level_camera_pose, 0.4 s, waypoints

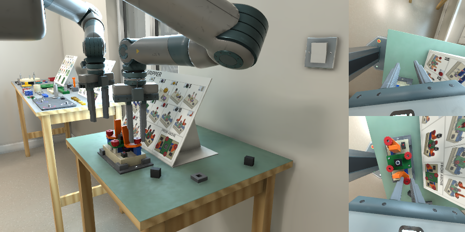R -115 276 788, 0 100 -1, 95 1 31, 24. L -287 267 1006, 0 100 0, 58 0 81, 50. Base. Camera 367, 0 25 97, 100 0 0
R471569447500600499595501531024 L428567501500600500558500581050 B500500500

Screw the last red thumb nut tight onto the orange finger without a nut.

R471569447500600499592501540019
